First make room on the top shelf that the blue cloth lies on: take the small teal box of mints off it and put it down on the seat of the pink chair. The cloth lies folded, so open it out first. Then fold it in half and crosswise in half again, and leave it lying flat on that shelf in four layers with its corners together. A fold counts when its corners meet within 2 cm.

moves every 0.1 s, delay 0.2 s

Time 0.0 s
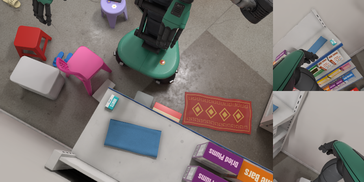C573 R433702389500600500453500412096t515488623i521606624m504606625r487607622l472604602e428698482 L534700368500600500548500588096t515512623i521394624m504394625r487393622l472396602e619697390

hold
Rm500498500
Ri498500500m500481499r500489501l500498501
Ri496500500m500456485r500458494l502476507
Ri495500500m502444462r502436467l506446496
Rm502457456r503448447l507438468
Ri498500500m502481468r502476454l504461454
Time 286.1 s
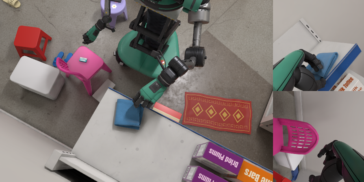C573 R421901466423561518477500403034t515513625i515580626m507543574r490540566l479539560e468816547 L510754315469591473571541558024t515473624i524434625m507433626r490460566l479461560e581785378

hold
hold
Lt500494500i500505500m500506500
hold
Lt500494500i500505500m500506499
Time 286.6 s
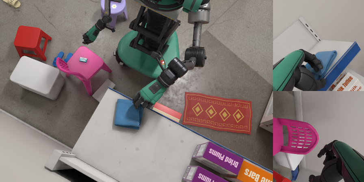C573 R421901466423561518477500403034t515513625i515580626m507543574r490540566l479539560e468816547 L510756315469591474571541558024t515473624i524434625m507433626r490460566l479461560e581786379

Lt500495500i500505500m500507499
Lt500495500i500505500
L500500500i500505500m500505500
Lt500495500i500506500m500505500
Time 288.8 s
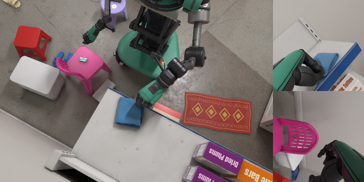C573 R421901466423561518477500403034t515513625i515580626m507543574r490540566l479539560e468816547 L510756315469591474571541558000t513458625i523451625m506449626r490459557l478459552e581786378

Lr500499499l500499499
Lr499498499
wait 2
L499496500
L499492499
L500490499
L500490500
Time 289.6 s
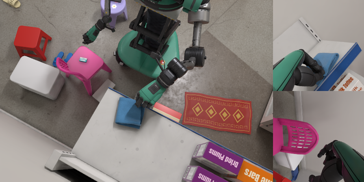C573 R421901466423561518477500403034t515513625i515580626m507543574r490540566l479539560e468816547 L510755315469591474571541558000t513458625i523451625m506449626r490457556l478458551e581785378

hold
L500497500
hold
hold
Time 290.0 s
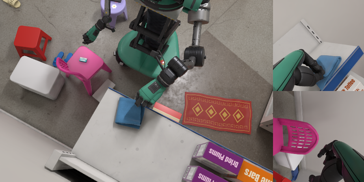C573 R421901466423561518477500403034t515513625i515580626m507543574r490540566l479539560e468816547 L509752314469591474571540558000t513458625i523451625m506449626r490457556l478458551e580782378

L502500499
L503499497
L504499496
L504499496
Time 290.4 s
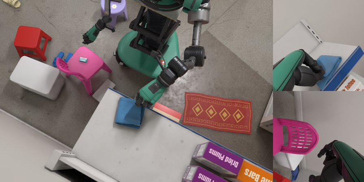C573 R421901466423561518477500403034t515513625i515580626m507543574r490540566l479539560e468816547 L510751314469591474571540558000t513458625i523451625m506449626r490457556l478458551e580782378

L504499496
L503498496
L502499498
hold
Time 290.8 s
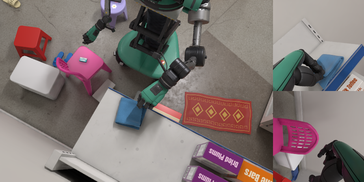C573 R421901466423561518477500403034t515513625i515580626m507543574r490540566l479539560e468816547 L511751312469591474571540558000t513458625i523451625m506449626r490457556l478458551e580782377

L500500500
hold
L500499500
L499496500
L497493500
L496492501
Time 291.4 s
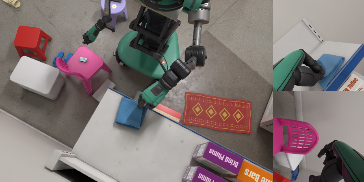C573 R421901466423561518477500403034t515513625i515580626m507543574r490540566l479539560e468816547 L512751312469591474571540558000t513458625i523451625m506449626r490457556l478458551e580781377

L496493503
L497496504
L497498505
hold
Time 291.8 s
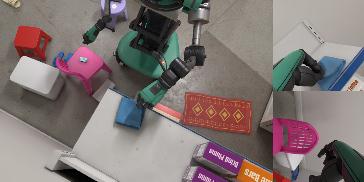C573 R421901466423561518477500403034t515513625i515580626m507543574r490540566l479539560e468816547 L510748312469591474571540558000t513458625i523451625m506449626r490457556l478458551e579779377

hold
hold
hold
L501502500
L502506500
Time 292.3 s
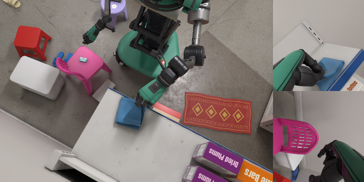C573 R421901466423561518477500403034t515513625i515580626m507543574r490540566l479539560e468816547 L509748313469591474571540558000t513458625i523451625m506449626r490457556l478458551e578779377

L502508500
L502508499
L502507499
L502507500
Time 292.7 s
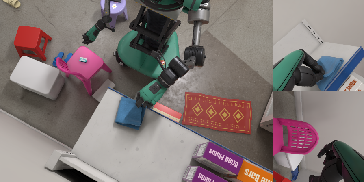C573 R421901466423561518477500403034t515513625i515580626m507543574r490540566l479539560e468816547 L510751313469591474571540558000t513458625i523451625m506449626r490457556l478458551e580781377

L502507500
L501506500
L501504500
hold
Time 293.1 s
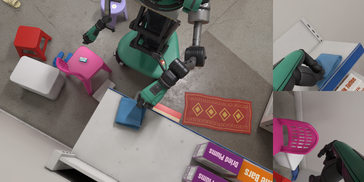C573 R421901466423561518477500403034t515513625i515580626m507543574r490540566l479539560e468816547 L511753313469591473570541558000t513458625i523451625m506449626r490457556l478458551e581783378

L500500500
hold
Lt503481491i495518491
Lt499511500
hold
Lt498513500
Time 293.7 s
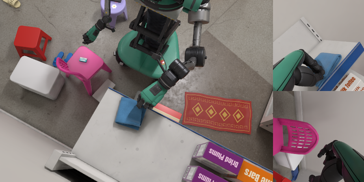C573 R421901466423561518477500403034t515513625i515580626m507543574r490540566l479539560e468816547 L511754313469591474571541558000t513460625i523452625m506450626r490457556l478458551e581784378

Lt499507498
hold
Lt500501499
Lt500499500
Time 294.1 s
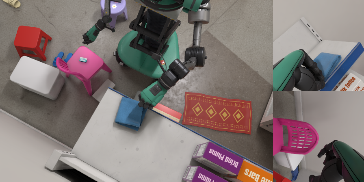C573 R421901466423561518477500403034t515513625i515580626m507543574r490540566l479539560e468816547 L511754313469591474571541558000t511477625i518468617m504466616r490457556l478458551e581784378

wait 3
L500496500
L500492499
L499490499
L499491499
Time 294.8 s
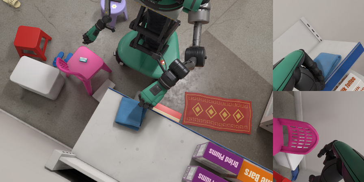C573 R421901466423561518477500403034t515513625i515580626m507543574r490540566l479539560e468816547 L511753313469591474571541558000t511478624i518468617m504467615r490457556l478458551e580783378

L500494500
hold
hold
hold
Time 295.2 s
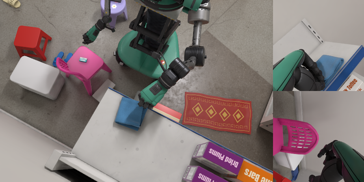C573 R421901466423561518477500403034t515513625i515580626m507543574r490540566l479539560e468816547 L511751312469591474571540558000t511478624i518468617m504467615r490457556l478458551e580781377

L501498499
L502497497
L502497496
L502497497
L502497497
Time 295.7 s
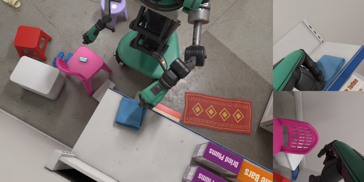C573 R421901466423561518477500403034t515513625i515580626m507543574r490540566l479539560e468816547 L511750312469591474571540558000t511478624i518468617m504467615r490457556l478458551e580780377

L502497497
L502498498
hold
hold
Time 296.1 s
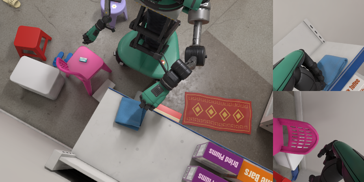C573 R421901466423561518477500403034t515513625i515580626m507543574r490540566l479539560e468816547 L512749310469591474571540558000t511478624i518468617m504467615r490457556l478458551e580779377

hold
Lt504490500i505477508m502476509r501503510l501503509
Lt504494500i507469509m502471509
Li504474507r500502509
Lt502500500i501484502m500485503r500500502l500500502
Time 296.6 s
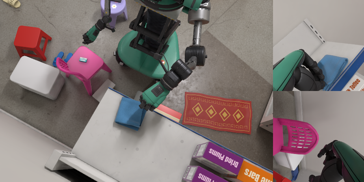C573 R421901466423561518477500403034t515513625i515580626m507543574r490540566l479539560e468816547 L512749310469591474571540558006t513472624i522452623m506449622r490460563l479461557e580779377

Li500493500r500500501
hold
hold
hold
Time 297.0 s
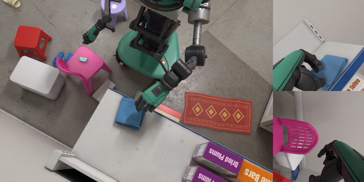C573 R421901466423561518477500403034t515513625i515580626m507543574r490540566l479539560e468816547 L512749310469591474571540558021t515472624i524436625m506435625r490460566l479461560e580779377

L501500502500501501500
L503501504499503502500
L505502506498504503500
L506502507498505503500
L505501506499505503500
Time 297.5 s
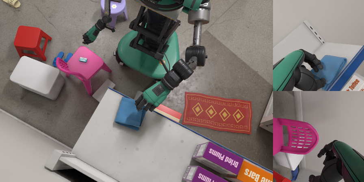C573 R421901466423561518477500403034t515513625i515580626m507543574r490540566l479539560e468816547 L513749311467591473571543556022t515472624i524435625m506434625r490460566l479461560e580780377

L504502505499505502500
L503504504499503502500
L501507502
L500507501500501500500
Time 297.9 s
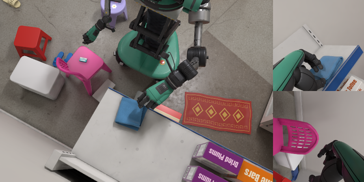C573 R421901466423561518477500403034t515513625i515580626m507543574r490540566l479539560e468816547 L515750314461588474573547549022t515472624i524435625m506434625r490460566l479461560e583785378

L499507500
L499507499
L499508499
L499506499
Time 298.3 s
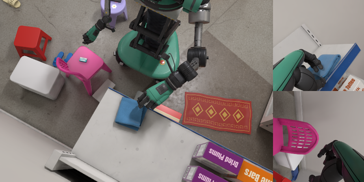C573 R421901466423561518477500403034t515513625i515580626m507543574r490540566l479539560e468816547 L514753314461588474573547549022t515472624i524435625m506434625r490460566l479461560e584787379

L500503500
hold
hold
hold
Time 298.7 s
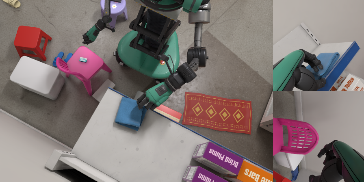C573 R421901466423561518477500403034t515513625i515580626m507543574r490540566l479539560e468816547 L514755314461588474574547549022t515472624i524435625m506434625r490460566l479461560e584788379

L500499500t500494500i500504500m500505500
hold
Li500504500m500505500
Lt500495500i500504500m500505500
Li500504500m500505500
Lt500496500i500504500m500505500
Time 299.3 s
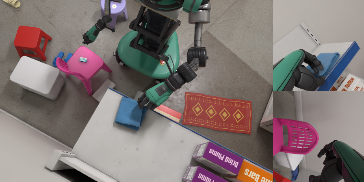C573 R421901466423561518477500403034t515513625i515580626m507543574r490540566l479539560e468816547 L514755314461588474574547549013t515467624i524439625m506439625r490460566l479461560e584788379

Lt500496500i500504500m500505500
Lt500496500i500504500m500505500
Lt500495500i500505500m500505500
Lt500495500i500505500m500506499
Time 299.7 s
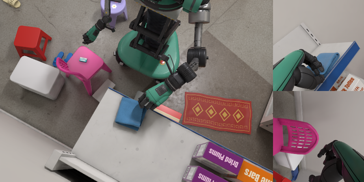C573 R421901466423561518477500403034t515513625i515580626m507543574r490540566l479539560e468816547 L514755314461588474574547549002t515462625i524444625m506445626r490460566l479461560e584788379

Lt500493500i500506500m500507499
Lt500492499i499506499
Lt500495498i499503499m500504498
Lt501479493i497511496m499512494r500500499l500500499
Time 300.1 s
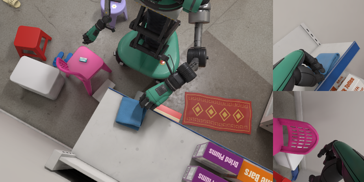C573 R421901466423561518477500403034t515513625i515580626m507543574r490540566l479539560e468816547 L514755314461588474574547549000t515461626i525447626m506448627r490460566l479461560e584788379

Lt503466486i495516493m498518490r500500497l501500497
Lt504457479i493520490m497522487
L500499500i493518491r500500497
Lr500500497l501500497
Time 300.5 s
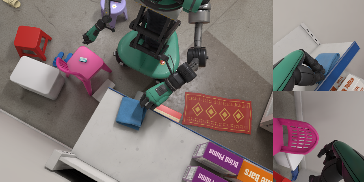C573 R421901466423561518477500403034t515513625i515580626m507543574r490540566l479539560e468816547 L514755314461588474574547549000t516460626i525450626m507449627r490460565l479461559e584788379

L500499499t505465481
Lr500500497
Li495515492r500500497l500500498
hold
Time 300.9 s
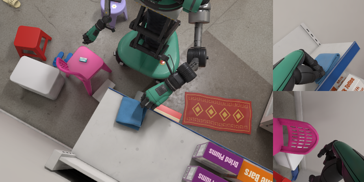C573 R421901466423561518477500403034t515513625i515580626m507543574r490540566l479539560e468816547 L514755313461588474574547549000t514452624i523454624m506448628r491460561l480461555e584788379

Lr499499497l500499498
hold
Ll500499499
Lr500499499l500499499
hold
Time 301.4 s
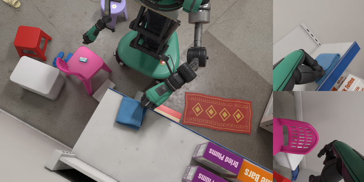C573 R421901466423561518477500403034t515513625i515580626m507543574r490540566l479539560e468816547 L514755313461588474574547549000t514452624i523454624m506448628r490458556l478459551e584788379

Lr500498499l500499499
hold
Ll500499500
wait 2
L500496499
L500492499
L500490499
L500491499
hold
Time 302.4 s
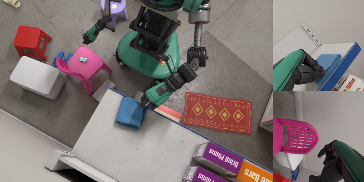C573 R421901466423561518477500403034t515513625i515580626m507543574r490540566l479539560e468816547 L514753313461588474574547549000t514452624i523454624m506448628r490458556l478458551e584787379

hold
hold
L501498498
L502497497
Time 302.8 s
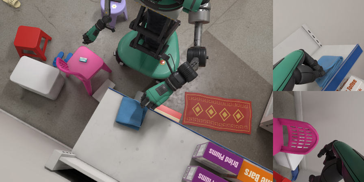C573 R421901466423561518477500403034t515513625i515580626m507543574r490540566l479539560e468816547 L514751313461588474574547549000t514452624i523454624m506448628r490458556l478458551e583785378

L502497496
L502498496
L502498496
L502498496
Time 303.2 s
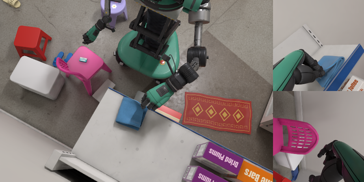C573 R421901466423561518477500403034t515513625i515580626m507543574r490540566l479539560e468816547 L515750311461588474574547549000t514452624i523454624m506448628r490458556l478458551e583784378

hold
L501499499
hold
hold
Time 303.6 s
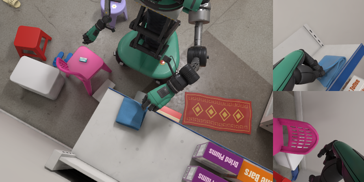C573 R421901466423561518477500403034t515513625i515580626m507543574r490540566l479539560e468816547 L515750310461588474574547549000t514452624i523454624m506448628r490458556l478458551e583782377

L501503500
L501506500
L501507500
L501507500
L502507500
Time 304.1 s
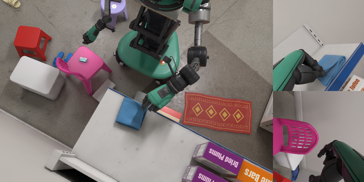C573 R421901466423561518477500403034t515513625i515580626m507543574r490540566l479539560e468816547 L516751310461588474574547549000t514452624i523454624m506448628r490458556l478458551e583783378

L502507500
hold
L500501500
hold
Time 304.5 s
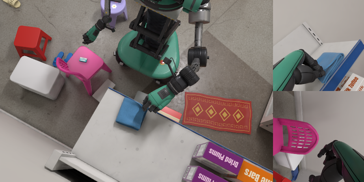C573 R421901466423561518477500403034t515513625i515580626m507543574r490540566l479539560e468816547 L516754310461588474574547549000t514452624i523454624m506448628r490458556l478458551e584786378

hold
Lt505470485i496512494m498519489
Lt503489494i499500499m500504496r500502502l501501503
Lt501510500i502485502m500492497r500502507l501502507
Lt500520501i501483501m500487499r500502509l500502505
Lt501523501m500488497l500501503
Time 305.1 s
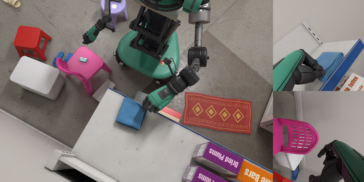C573 R421901466423561518477500403034t515513625i515580626m507543574r490540566l479539560e468816547 L516754310461588474574547549000t514451623i524450625m506445627r490459559l479459554e584786378

Li499492500m500492499r500499503l500500502
Lt500506500m500498499r500500502
Lt500501500r500500501
Lt500499500l500500501
